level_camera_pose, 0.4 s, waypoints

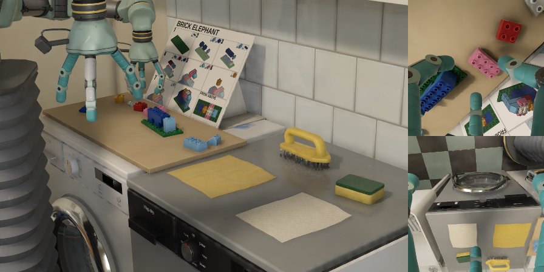R -204 346 1179, 0 100 0, -4 0 100, 142, tips 0 -82 147, 71 41 147, -71 41 147. L -199 558 2020, -2 100 2, -21 -3 98, 62, tips 0 39 146, 33 -20 147, -34 -19 147. Base. Camera 664, -1 34 94, 100 3 0
R449586545500600500496500600142t500500500i500500500m500500500 L450639755498600502479497598062t500500500i500500500m500500500 B500500500

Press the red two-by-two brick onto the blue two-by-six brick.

R449587545 L447642767499600501430499572062t500501500i499500500 B500500499
